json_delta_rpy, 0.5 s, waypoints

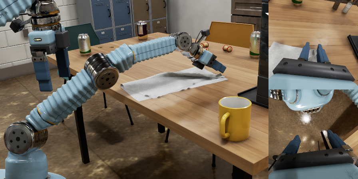R 313 13 207, 0 0 -100, 0 100 0, 94. L 718 616 41, 66 44 -60, 55 -83 0, 28. Camera 680 -667 439, -23 91 -35, 97 21 -8

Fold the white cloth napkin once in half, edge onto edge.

{"right": {"position": {"x": -0.1, "y": 0.0, "z": 0.0}, "rotation": {"roll": 0.1, "pitch": 0.0, "yaw": 0.0}}, "left": {"position": {"x": 3.4, "y": 0.4, "z": -18.1}, "rotation": {"roll": 0.1, "pitch": -0.1, "yaw": 0.4}, "grip": 0.23}}
